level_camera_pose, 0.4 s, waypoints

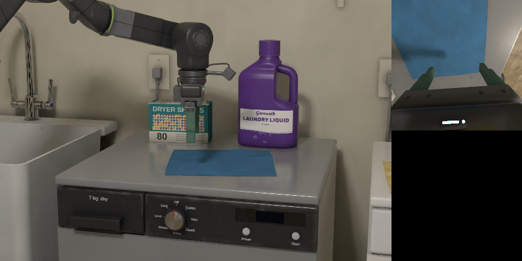R -8 316 1528, -1 100 -1, -8 -1 -100, 100. Camera 1248, 0 20 98, 100 0 0
R498579632499600499492499400100

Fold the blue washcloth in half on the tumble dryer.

R501584640500600500494500400100
